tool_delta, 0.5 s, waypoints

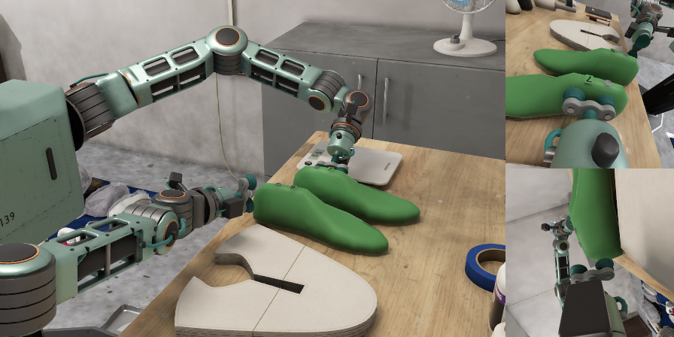R -28 553 962, 69 21 69, -15 98 -15, 40. L 140 574 1063, -39 48 -79, -89 1 45, 0. Camera 637, -2 46 89, 100 4 0

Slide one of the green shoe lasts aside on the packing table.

R501501498500500500500 L498423498512499492500
